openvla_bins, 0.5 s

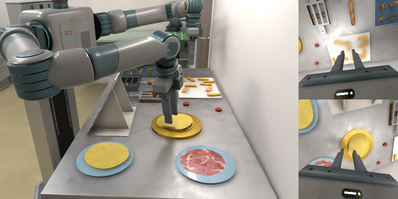R 75 55 851, 13 80 58, 45 -57 69, 36. L 207 -188 1236, 2 91 40, 9 -40 91, 31. Camera 478, -2 -91 -41

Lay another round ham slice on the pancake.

146 153 68 111 124 137 72 128 128 128 128 128 128 62
